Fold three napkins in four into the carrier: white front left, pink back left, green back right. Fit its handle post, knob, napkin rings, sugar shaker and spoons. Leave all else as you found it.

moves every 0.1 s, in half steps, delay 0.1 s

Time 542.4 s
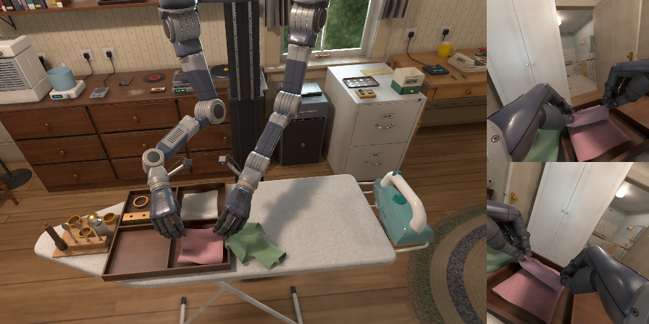C540 R450677384532587462512456411000t516538625i522550626m505547626r488547622l473549610e466638492 L476676386445574461497545589000t513460625i520450625m505450626r487453622l472451609e539637498

R502516520 L502518520499498496500
R502516520498500502500 L502516520499498496500
R500516518 L500514520499498496500
R501514516498500500500 L501512516
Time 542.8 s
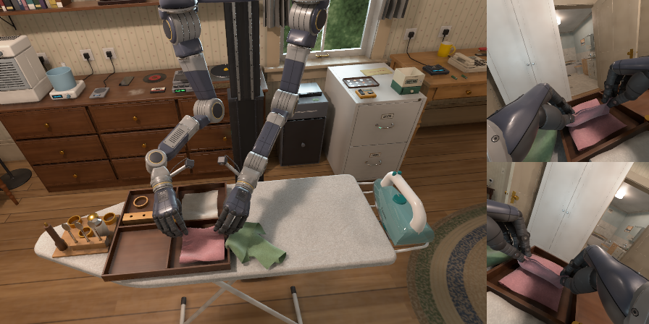C540 R450680388531587461512456411000t516538625i522550626m505547626r488547622l473549610e464639497 L476680390447575460498546589000t513460625i520450625m505450626r487453622l472451609e537638502

R500510512 L500510512500500498500
L501506506500500498500
L503502504
R500498502 Lt503481493i500511496m500506497
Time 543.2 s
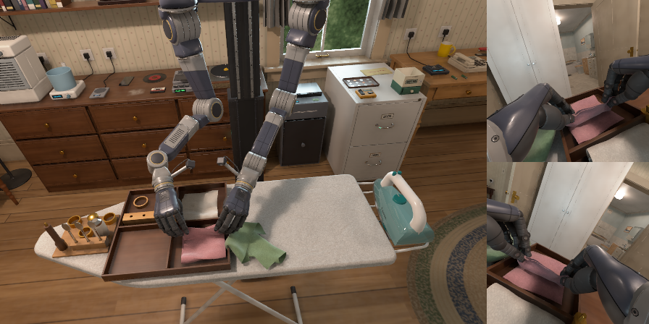C540 R449682390531586460512455411000t516538625i522550626m505547626r488547622l473549610e463640500 L476682392449576460498546589000t513460625i520450625m505450626r487453622l472451609e535638504

Lt503483494i500510496
Lt503481493
Lt503479492i498511496
Lt503478492m500507497
Lt503481493i498510496m500506497
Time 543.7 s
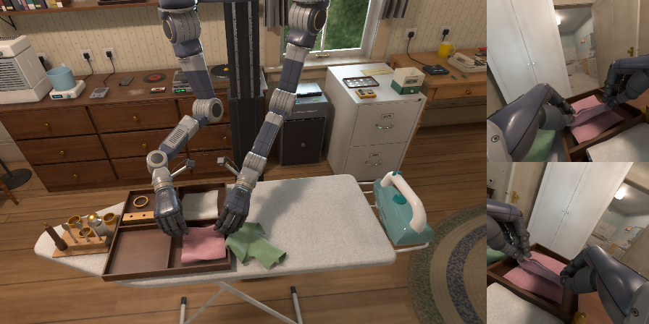C540 R449682390531586460512455411000t516538625i522550626m505547626r488547622l473549610e463640500 L476682392449576460498546589000t514461625i522451625m504450626r487453622l472451609e535638504

Lt503479492
Lt503478492i497512495m501506497
hold
Li498512495
hold
Lt504480493
Lt503482494i499511496m500506497
Lt502487496i499509497m500505498
Lt502488496i500508497m500504498
hold
